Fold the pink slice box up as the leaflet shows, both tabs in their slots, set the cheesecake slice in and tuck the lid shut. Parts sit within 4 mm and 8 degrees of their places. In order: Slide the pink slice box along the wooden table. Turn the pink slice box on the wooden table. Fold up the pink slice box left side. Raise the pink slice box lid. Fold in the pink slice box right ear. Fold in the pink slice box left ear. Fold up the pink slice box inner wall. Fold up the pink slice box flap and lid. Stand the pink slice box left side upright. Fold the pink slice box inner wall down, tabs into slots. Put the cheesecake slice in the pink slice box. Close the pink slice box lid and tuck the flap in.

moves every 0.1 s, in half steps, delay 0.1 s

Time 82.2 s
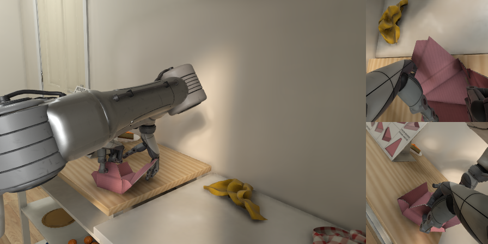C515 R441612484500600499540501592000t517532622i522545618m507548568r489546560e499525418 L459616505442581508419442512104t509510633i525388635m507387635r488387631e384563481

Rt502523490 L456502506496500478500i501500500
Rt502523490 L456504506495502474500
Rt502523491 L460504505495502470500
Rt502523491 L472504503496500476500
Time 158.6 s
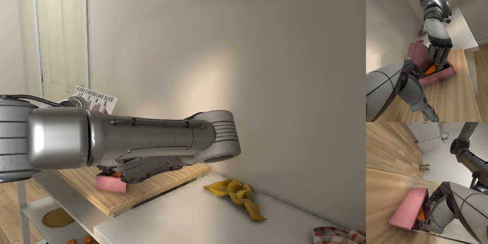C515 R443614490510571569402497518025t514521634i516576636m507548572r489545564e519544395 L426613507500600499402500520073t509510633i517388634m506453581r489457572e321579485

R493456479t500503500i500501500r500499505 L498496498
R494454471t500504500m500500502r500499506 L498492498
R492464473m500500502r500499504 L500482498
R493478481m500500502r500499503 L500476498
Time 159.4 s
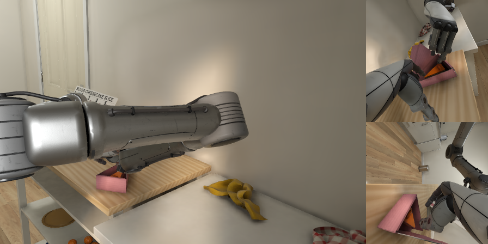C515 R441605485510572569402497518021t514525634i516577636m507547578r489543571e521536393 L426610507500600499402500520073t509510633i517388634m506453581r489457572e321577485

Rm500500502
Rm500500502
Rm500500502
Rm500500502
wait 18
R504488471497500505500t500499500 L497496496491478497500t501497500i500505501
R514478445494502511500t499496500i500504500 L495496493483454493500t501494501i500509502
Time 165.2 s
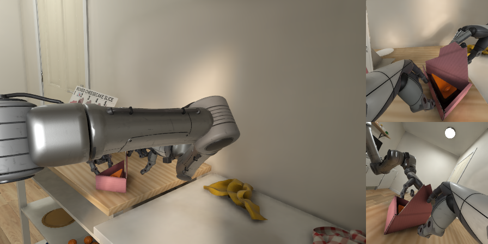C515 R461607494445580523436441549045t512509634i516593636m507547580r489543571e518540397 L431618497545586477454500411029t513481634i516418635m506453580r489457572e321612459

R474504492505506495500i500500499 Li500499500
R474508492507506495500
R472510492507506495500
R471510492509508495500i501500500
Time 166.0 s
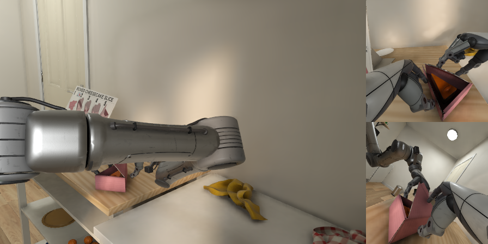C515 R452612493451579537438438548045t512509634i516593635m507547580r489543571e521552390 L432618497545586477454500411030t513481634i516417635m506453580r489457572e321612459

R488514498497502492500
R490508498490500485500i501499500
hold
R495500497495500495500i500499500 Li500499501
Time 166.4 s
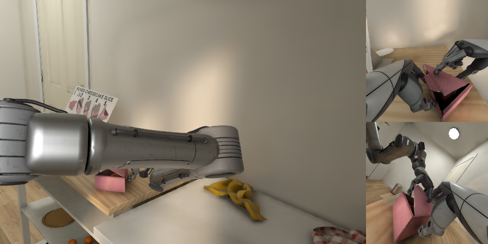C515 R450615493456583535435444551045t512509634i517593635m507547580r489543571e521551391 L432618497545586477454500411030t513481634i516417635m506453580r489457572e322612459

Ri500499500
hold
Li500501499
hold
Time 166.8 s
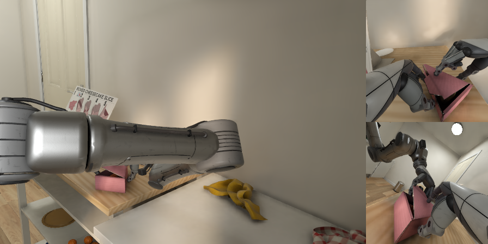C515 R450615492456583534434444551045t512509634i516592635m507547580r489543571e521550391 L432618497545586477454500411030t513481634i516417636m506453580r489457572e322612459

L494498501t500499500i500504499
L481494509t501496500i500505500
L466490517
L462486516t501496500i500504500
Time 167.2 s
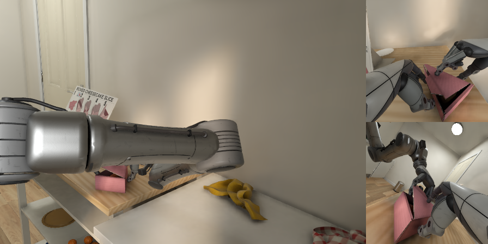C515 R450615492456583534434444551045t512509634i516593635m507547580r489543571e521550391 L428617499545586477454501411025t514478634i516421635m506453580r489457572e319611459

R498500498500500498500 L469486509t501497500i500504500
R498500498497500496500 L480482503t501497500i500504500
R498500498495500495500 L490480498500500498500t501497500i500504500
R496500499495500493500 L493476493497500494500t501497500i500504500
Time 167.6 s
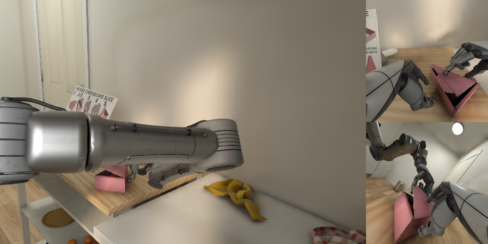C515 R450615492457584533434446552045t512509634i516593635m507547580r489543571e521549392 L424614500545586477454501411020t514475634i517425635m506453580r489457572e315610460

R495500497495500491500 L493476491495500493500t501497500i500504500
R495500497493500491500 L492474487495500491500t501497500i500504500
R497500496493500491500i500499500 L494478485497500490500t501497500i500504500
L496486488t501497500i500504500
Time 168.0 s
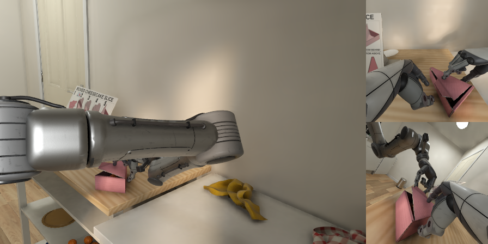C515 R450616492462588530431452554045t512509634i516593635m507547580r489543571e520544394 L423610498550583475454500411014t515472634i517429635m506453580r489457572e313610459

Lt501497500i500504500
Lt501497500i500505500
Lt501497500i500505500
Ri500498500 L500498498t500497500i500505500
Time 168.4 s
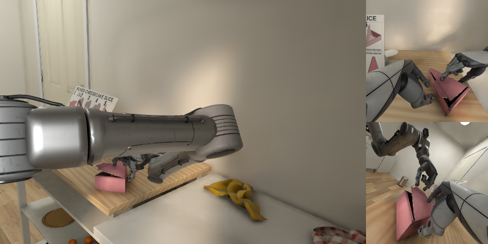C515 R450616492463589529430454554045t512509634i516594635m507547580r489543571e520543395 L423609498551582474454501411008t516468634i517434636m506453580r489457572e313611459

Lt500497500i500505500
Ri500497501 Lt500497500
Lt500497501
Lt500497501
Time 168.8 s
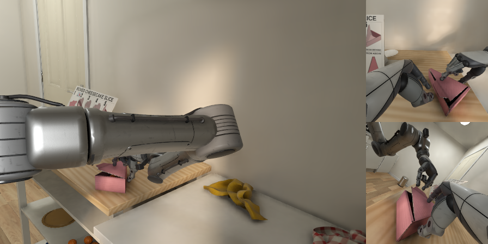C515 R450616492463589529430454554045t512509634i516593636m507547580r489543571e520543395 L423609498551582474454501411002t516465634i517439636m506453580r489457572e313610459

Lt501496500
R498498498500498500500i501497500 Lt500496499i500503499
R495500497i501497499 L501498494500498500500i500499500
R493500497500496500500 L502498490t500498500i500499500
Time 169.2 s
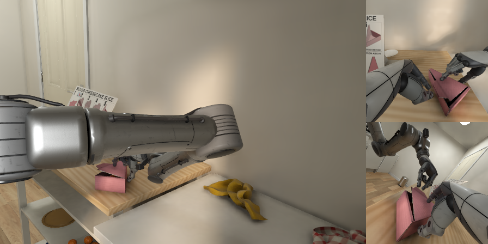C515 R450615492463588528430453554045t512509634i516592636m507547580r489543571e519543395 L423609498551582474454501411000t517460634i518441635m506453580r489457572e313611458

R495502495 L502500490500498500500
Ri500499500 L505502491500498500500
R497500496 L509502491
Ri500500501 L511502490
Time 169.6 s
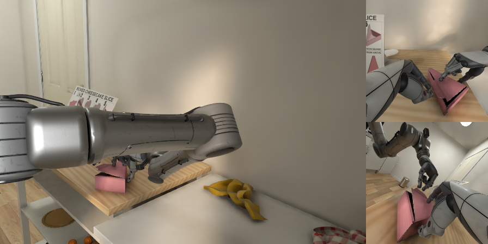C515 R449616491463588528429453553044t512509634i516591635m507547580r489543571e519543395 L424609496552582475456501410000t517459634i517440635m506453580r489457572e314612457

L509502493
R500500498502498502500 L507504495
R500498498505498503500t500499500i501501500 L507504495
R502498498507500509500t500505500i500496499m500500499r500500499 L509504495
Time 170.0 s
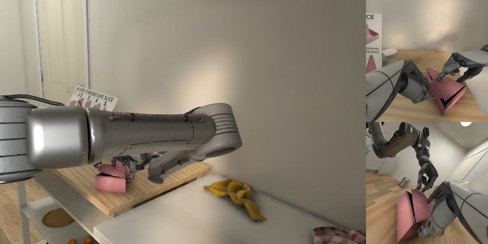C515 R449616491462588529429452552045t512508634i516591636m507547580r489543571e519544395 L426610495552582475456501410000t517460635i517440635m506453580r489457572e316612457

R502496500511500517500t501512500i501490499m500500497r500500497 L513504494
R504496499515500520500t501520499i501483498m500500496 L515504492
R502494502515500520500t500502500i499506500m500500501r500500501 L515504492
R500494500510500515500t500501500i499510500 L515502492
